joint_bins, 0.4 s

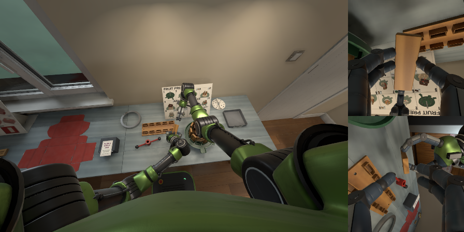R joints -6 37 48 14 -98 -154, 538 -88 176, -77 36 -53, -53 10 84, 34, tips 0 -26 145, 12 25 146, -12 25 146. L joints -56 -3 93 -58 -91 -43, 444 -44 116, 60 -14 -79, 35 93 10, 31, tips 0 24 145, 12 -23 146, -12 -23 146. Torso joints 740. Base. Head -6 59. Camera 102 -7 950, 51 -5 -86, -10 -99 0

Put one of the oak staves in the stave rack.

126 123 133 128 128 130 68 128 128 128 128 128 128 128 128 128 128 128 128 128 128 128 32 128 128 128 128 128 128 128 128 128 128 128 128 128 128 128
